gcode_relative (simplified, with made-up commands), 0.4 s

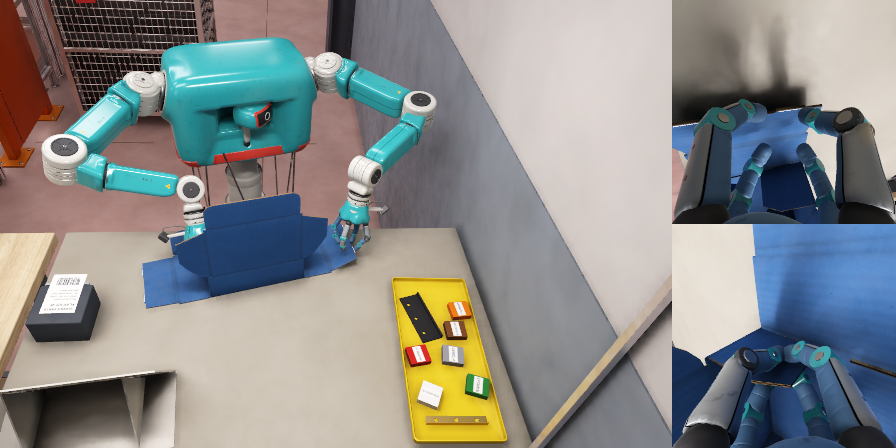R 499 -199 39, 58 1 -82, -56 73 -39, 0, tips 0 -6 123, 7 0 122, 0 8 123, -7 0 122. L 520 183 49, 24 -23 -94, 72 69 1, 40, tips 0 26 123, 30 0 123, 0 -27 123, -27 0 123. Base. Camera 1393 -240 1061, -66 29 -70, 34 94 7

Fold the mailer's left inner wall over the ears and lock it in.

T2 G91 G1 X-1.6 Y-15.4 Z18.1
T2 M100 (index) -2.9 0.0 -1.5
